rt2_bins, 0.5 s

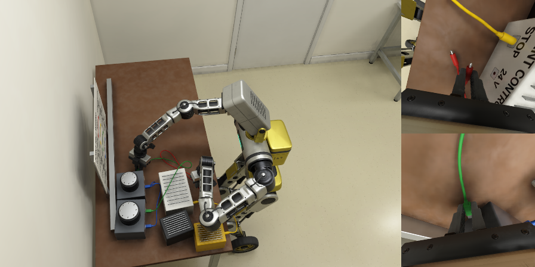R 622 -84 34, 17 20 -97, -77 63 0, 14. L 313 66 61, 15 6 -99, 96 24 16, 12. Base. Camera 508 894 1704, -13 -57 -81, -99 16 5

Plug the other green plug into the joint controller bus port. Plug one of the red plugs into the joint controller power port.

0 126 126 135 128 128 128 255 131 133 136 127 135 67 255 128 128 128
